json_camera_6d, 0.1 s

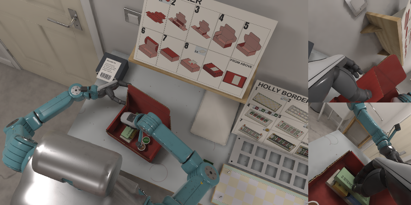R -100 100 1423, 5 32 95, -83 -52 22, 8, tips 16 37 124, 21 58 125, 4 61 126. L -108 -24 1377, 83 52 -21, -56 72 -40, 47, tips 16 -14 125, 21 -76 126, 4 -76 125. Base. Camera 2281, 0 -39 -92
{"right": {"position": [-0.100, 0.100, 1.423], "rotation": [-0.561, 0.793, -0.237, -0.827, -0.520, 0.216], "gripper": 0.008, "thumb": [0.016, 0.037, 0.124], "index": [0.021, 0.058, 0.125], "middle": [0.004, 0.061, 0.126]}, "left": {"position": [-0.108, -0.024, 1.377], "rotation": [0.054, -0.452, -0.891, -0.560, 0.725, -0.401], "gripper": 0.047, "thumb": [0.016, -0.014, 0.125], "index": [0.021, -0.076, 0.126], "middle": [0.004, -0.076, 0.125]}, "base": [0.000, 0.000, 0.000]}

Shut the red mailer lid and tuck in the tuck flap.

{"right": {"position": [-0.098, 0.105, 1.432], "rotation": [-0.555, 0.812, -0.179, -0.826, -0.515, 0.227], "gripper": 0.015, "thumb": [0.016, 0.035, 0.124], "index": [0.021, 0.058, 0.126], "middle": [0.004, 0.071, 0.130]}, "left": {"position": [-0.093, -0.022, 1.379], "rotation": [0.054, -0.453, -0.890, -0.561, 0.724, -0.402], "gripper": 0.046, "thumb": [0.016, -0.015, 0.125], "index": [0.021, -0.076, 0.125], "middle": [0.004, -0.076, 0.125]}, "base": [0.000, 0.000, 0.000]}
